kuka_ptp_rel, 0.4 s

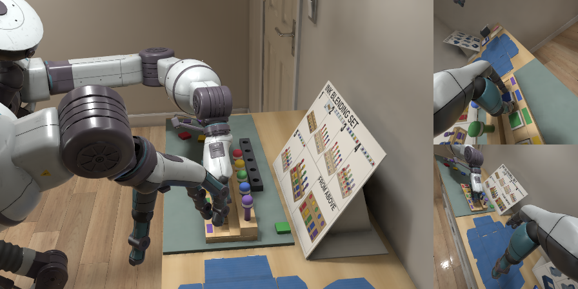R joints 88 112 -34 101 127 -74 -32, 499 -637 291, 0 0 -100, 87 50 0, 119, tips 21 -14 152, 30 130 154, 6 130 155. L joints 123 13 -84 97 92 -58 -16, 648 -261 58, 9 -2 -100, 11 99 -1, 16, tips 21 -32 154, 23 -83 155, 9 -55 84. Torso joints 280. Base. Camera 443 -1235 763, 18 86 -48, 98 -22 -3

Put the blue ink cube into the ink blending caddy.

R: PTP_REL {A1 0.04, A2 0.02, A3 -0.05, A4 -0.01, A5 0.03, A6 0.01, A7 -0.04}
L: PTP_REL {A1 -0.60, A2 0.08, A3 -0.21, A4 0.19, A5 -0.61, A6 0.52, A7 0.65}
L: GRIP(1.0)
